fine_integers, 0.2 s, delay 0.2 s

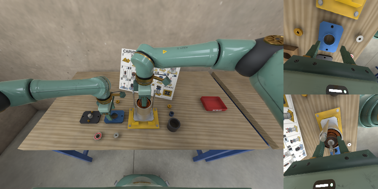R 452 -11 184, -1 0 -100, -100 -1 1, 41. L 451 175 69, 0 0 -100, -100 -2 0, 67. Base. Head 0 48. Camera 163 0 545, 67 0 -74, 0 -100 0
45190,-1073,18428,22321,-22005,-48,4089,45055,17470,6895,22399,-21972,2,6651,0,0,0,14,8386

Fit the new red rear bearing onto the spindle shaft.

45247,-1061,18378,22349,-22036,20,3098,38459,21293,8661,22386,-21943,-66,6652,3,6,2,12,8386
